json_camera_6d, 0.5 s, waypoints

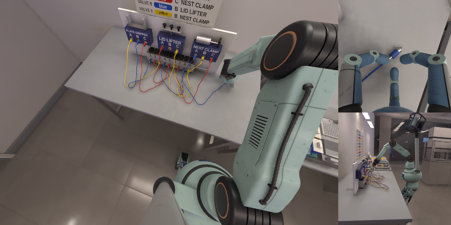R 417 -228 772, 47 -6 88, 86 27 -44, 24, tips 0 -20 133, 17 10 133, -18 10 133. Base. Head 18 68. Camera 661, 0 -37 -93
{"arm": {"position": [0.417, -0.228, 0.772], "rotation": [0.208, -0.961, -0.180, 0.856, 0.268, -0.442], "gripper": 0.024, "thumb": [0.000, -0.020, 0.133], "index": [0.017, 0.010, 0.133], "middle": [-0.018, 0.010, 0.133]}, "base": [0.000, 0.000, 0.000], "head": [0.319, 1.189]}

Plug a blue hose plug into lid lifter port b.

{"arm": {"position": [0.424, -0.226, 0.791], "rotation": [0.196, -0.963, -0.184, 0.862, 0.259, -0.437], "gripper": 0.024, "thumb": [0.000, -0.020, 0.133], "index": [0.018, 0.010, 0.133], "middle": [-0.018, 0.010, 0.133]}, "base": [0.000, 0.000, 0.000], "head": [0.316, 1.189]}
